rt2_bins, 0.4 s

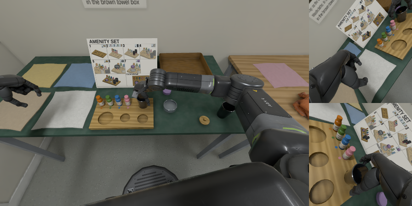R 496 -36 82, 0 -1 -100, 86 51 0, 91, tips 15 -7 124, 24 99 125, 6 99 126, -10 41 61, -22 40 55. L 467 409 223, 0 0 -100, -82 57 0, 27, tips 15 -18 124, 16 -76 125, 6 -43 74, -10 -40 66, -21 -39 60. Base. Head -12 52. Camera 74 -14 593, 59 -13 -80, -21 -98 1

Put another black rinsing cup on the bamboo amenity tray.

0 128 128 131 128 128 128 17 128 128 128 128 128 128 128 128 128 128 128 129 128 128 129 128 128 128 128 128 128 184 128 128 128 128 128 128 128 128 128 128 128 128 128 128 128 128 128 128 128 128
